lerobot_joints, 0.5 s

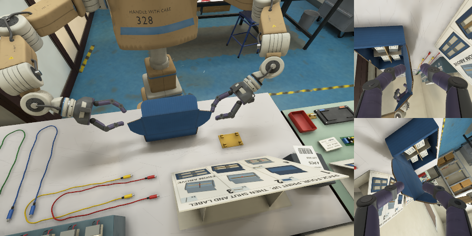R joints 86 49 -92 66 -51 51 -19, 497 -241 174, 10 85 -52, -80 38 46, 30, tips 0 -23 146, 0 24 146. L joints 95 23 -112 54 -31 45 -36, 566 111 158, 11 -73 -67, 99 3 13, 24, tips 0 21 146, 0 -20 147. Torso joints 506. Base. Camera 866 -139 659, -53 16 -83, 28 96 1
{"right_j1.pos": 86.5, "right_j2.pos": 48.9, "right_j3.pos": -91.7, "right_j4.pos": 65.7, "right_j5.pos": -51.4, "right_j6.pos": 50.8, "right_j7.pos": -18.5, "right_grip.pos": 24, "right_thumb_x.pos": 0.0, "right_thumb_y.pos": -23.3, "right_thumb_z.pos": 145.8, "right_index_x.pos": 0.0, "right_index_y.pos": 23.5, "right_index_z.pos": 146.2, "left_j1.pos": 95.1, "left_j2.pos": 22.9, "left_j3.pos": -111.9, "left_j4.pos": 54.1, "left_j5.pos": -31.1, "left_j6.pos": 45.4, "left_j7.pos": -35.5, "left_grip.pos": 19, "left_thumb_x.pos": 0.0, "left_thumb_y.pos": 20.9, "left_thumb_z.pos": 145.9, "left_index_x.pos": 0.0, "left_index_y.pos": -19.8, "left_index_z.pos": 146.7, "t1.pos": 505.7, "forward.pos": 0.0, "left.pos": 0.0, "turn_left.pos": 0.0}

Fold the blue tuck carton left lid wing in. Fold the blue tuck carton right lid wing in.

{"right_j1.pos": 90.1, "right_j2.pos": 51.9, "right_j3.pos": -95.1, "right_j4.pos": 78.7, "right_j5.pos": -44.1, "right_j6.pos": 31.9, "right_j7.pos": -35.9, "right_grip.pos": 24, "right_thumb_x.pos": 0.0, "right_thumb_y.pos": -23.9, "right_thumb_z.pos": 145.7, "right_index_x.pos": 0.0, "right_index_y.pos": 23.5, "right_index_z.pos": 146.2, "left_j1.pos": 95.1, "left_j2.pos": 22.9, "left_j3.pos": -111.9, "left_j4.pos": 54.1, "left_j5.pos": -31.1, "left_j6.pos": 45.4, "left_j7.pos": -35.5, "left_grip.pos": 19, "left_thumb_x.pos": 0.0, "left_thumb_y.pos": 21.2, "left_thumb_z.pos": 145.6, "left_index_x.pos": 0.0, "left_index_y.pos": -20.0, "left_index_z.pos": 146.2, "t1.pos": 505.7, "forward.pos": 0.0, "left.pos": 0.0, "turn_left.pos": 0.0}
